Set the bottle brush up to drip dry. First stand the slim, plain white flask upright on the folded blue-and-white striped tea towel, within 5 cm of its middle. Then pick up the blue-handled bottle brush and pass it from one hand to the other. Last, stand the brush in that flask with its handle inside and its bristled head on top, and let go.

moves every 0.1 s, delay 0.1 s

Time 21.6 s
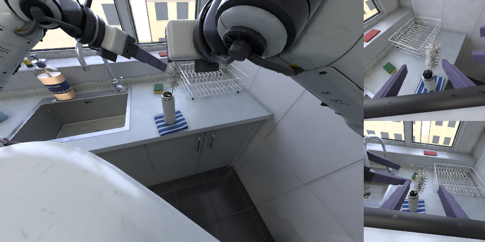C546 R501527344479544588598503522076e580532268 L475538362552560561575501434094e380538301

hold
hold
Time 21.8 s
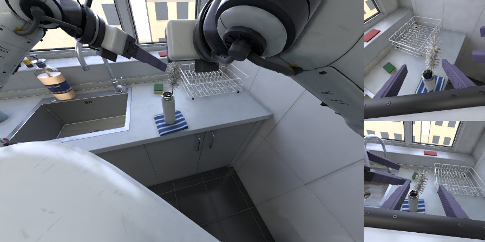C546 R501527344479544588598503522076e580532268 L475538363552560561576501434094e380538301

hold
hold
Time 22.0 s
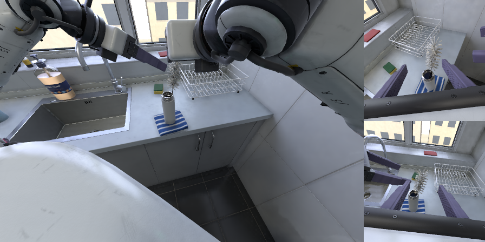C546 R501527344479544588598503522076e580532268 L475538363552560561576501434094e380538301

hold
hold
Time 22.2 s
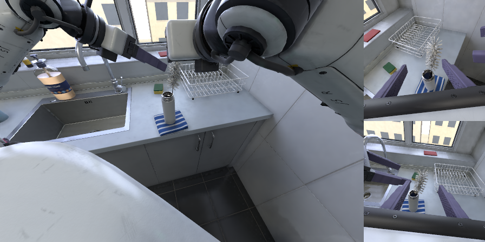C546 R501527344479544588598503522076e580532268 L475538363552560561576501434094e380538301

hold
hold
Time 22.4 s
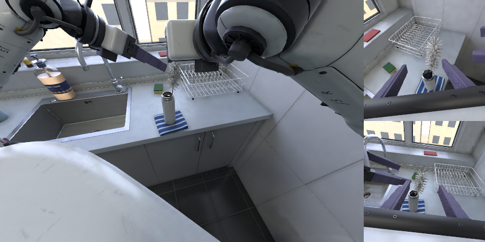C546 R501527344479544588598503522076e580532268 L475538363552560561576501434094e380538301

done
